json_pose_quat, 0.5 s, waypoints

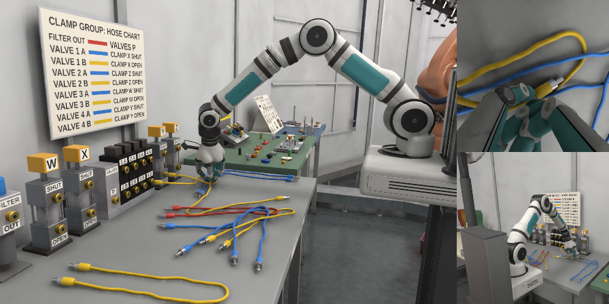R 684 53 26, 13 -29 -95, -74 -66 10, 14, tips 0 -10 147, -20 7 93, 16 21 146, -5 8 147, 12 4 124. Base. Camera 123 1132 393, 40 -89 -22, -91 -42 1
{"arm": {"position": [0.684, 0.053, 0.026], "rotation": [0.108, 0.904, -0.397, 0.119], "gripper": 0.014, "thumb": [0.000, -0.010, 0.147], "index": [-0.020, 0.007, 0.093], "middle": [0.016, 0.021, 0.146], "ring": [-0.005, 0.008, 0.147], "little": [0.012, 0.004, 0.124]}, "base": [0.000, 0.000, 0.000]}

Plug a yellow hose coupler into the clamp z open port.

{"arm": {"position": [0.683, 0.053, 0.049], "gripper": 0.000, "thumb": [0.000, -0.007, 0.146], "index": [-0.020, 0.007, 0.094], "ring": [-0.005, 0.006, 0.146], "little": [0.013, 0.004, 0.124]}}
